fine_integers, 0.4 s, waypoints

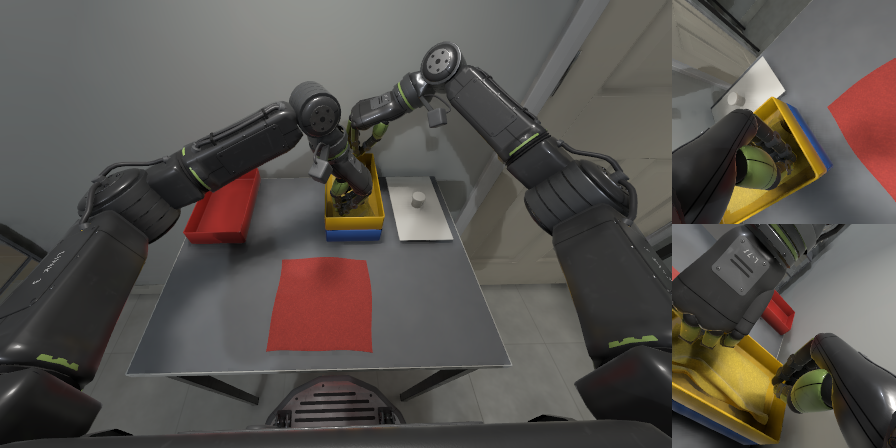R 605 -71 141, 17 15 -97, 0 99 16, 0, tips 15 44 123, 21 52 126, 4 49 124, -12 51 122, -28 53 109. L 474 -23 85, 7 29 -95, 0 96 29, 0, tips 14 -44 123, 21 -51 126, 5 -51 124, -13 -50 121, -27 -52 110. Base. Camera 100 -3 488, 63 -2 -77, -3 -100 0
60534,-7100,14069,212,29623,2318,0,1482,4411,12321,2145,5151,12564,400,4862,12429,-1230,5094,12175,-2776,5254,10939,47438,-2343,8480,124,30388,4516,0,1389,-4431,12287,2133,-5072,12563,458,-5114,12407,-1276,-5008,12144,-2713,-5190,10951,0,0,0

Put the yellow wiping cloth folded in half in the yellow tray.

60536,-7110,14064,215,29624,2343,0,1712,5841,11724,2003,4185,12154,430,4592,12279,-1230,5101,12174,-2769,5262,10939,47410,-1213,7820,186,30032,6456,0,1697,-5774,11725,2032,-4103,12156,472,-4841,12268,-1279,-5080,12153,-2704,-5262,10957,3,7,4
